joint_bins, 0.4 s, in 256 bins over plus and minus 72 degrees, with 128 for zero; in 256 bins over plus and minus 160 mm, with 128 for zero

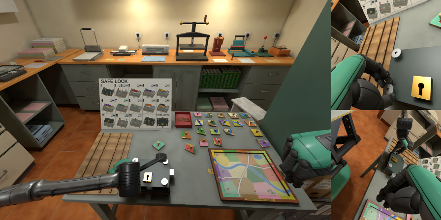R joints 7 55 17 129 105 -106 -48, 296 -261 1082, 0 0 -100, -2 100 0, 0, tips 15 59 118, 23 45 124, 5 41 120, -10 42 59, -21 41 53. L joints 43 50 -76 130 16 -106 112, 355 169 878, 0 0 -100, -75 -66 0, 16, tips 16 -31 125, 23 -61 125, 6 -63 125, -10 -40 60, -21 -39 54. Torso joints 324. Base. Head 6 34. Camera 111 9 1396, 80 9 -60, 11 -99 -1

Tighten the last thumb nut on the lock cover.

128 128 128 128 128 128 128 0 128 128 128 128 128 128 128 128 128 128 128 128 128 128 128 131 150 123 137 125 171 89 2 128 125 127 128 131 127 128 129 127 128 127 126 128 127 126 128 128 128 128 128 128
